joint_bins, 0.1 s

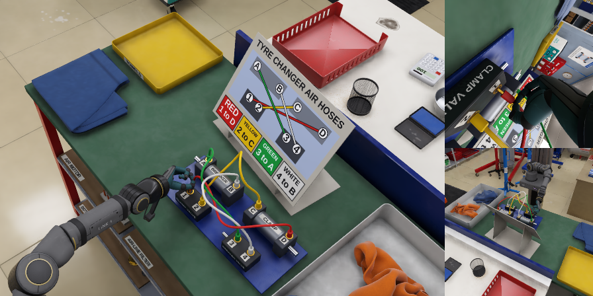R joints 112 -73 117 67 53 4 -73, 674 299 85, 79 -50 -35, 48 87 -13, 0, tips 15 30 91, 16 44 92, 5 38 53. Torso joints 529. Base. Camera 175 -355 1315, 41 45 -80, 77 -63 4

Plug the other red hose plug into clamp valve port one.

128 128 128 128 128 128 128 2 128 128 128 128 128 128 128 128 128 128 128 128 128
